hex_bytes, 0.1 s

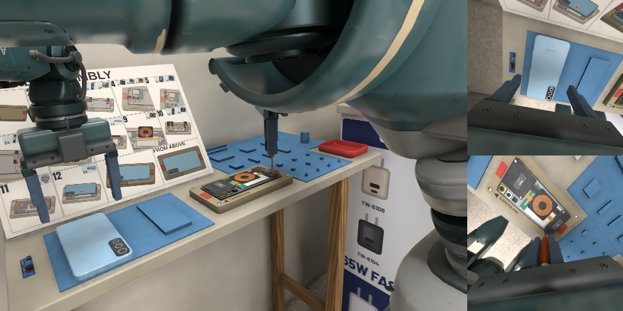R 67 185 605, 0 100 0, -7 0 100, 15. L -244 197 414, 0 100 0, 80 0 61, 92. Base. Camera 271, -2 31 95, 100 6 0

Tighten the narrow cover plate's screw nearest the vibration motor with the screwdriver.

7FB7FB7F37FD801899FFF8008008008008008002AF800800800
